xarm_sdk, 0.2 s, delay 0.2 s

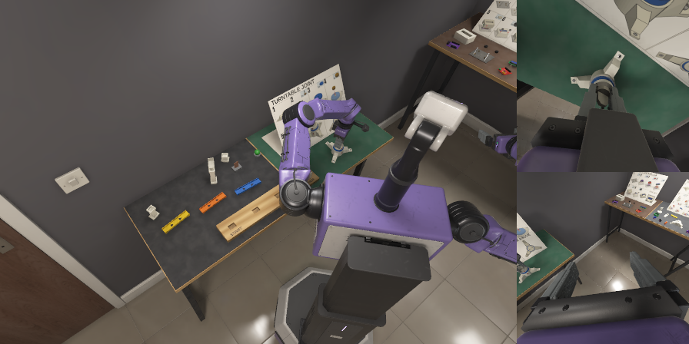R 399 -393 405, 87 -5 -50, 5 -98 19, 94. L 583 71 62, 1 0 -100, 93 -37 1, 25. Base. Camera -487 266 1233, 58 10 -81, 17 -99 0
right.set_servo_cartesian([399.3, -393.2, 405.2, 158.6, -57.8, 21.4])
right.set_gripper_position(850)
left.set_servo_cartesian([583.4, 71.4, 61.9, 179.6, -0.3, 68.5])
left.set_gripper_position(228)
base.move(0.0, 0.0, 0.0)

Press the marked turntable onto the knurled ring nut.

right.set_servo_cartesian([401.0, -393.1, 404.5, 158.7, -57.7, 21.4])
left.set_servo_cartesian([583.4, 72.2, 49.7, 179.8, -0.2, 68.5])
left.set_gripper_position(138)
base.move(0.3, -0.1, 0.0)
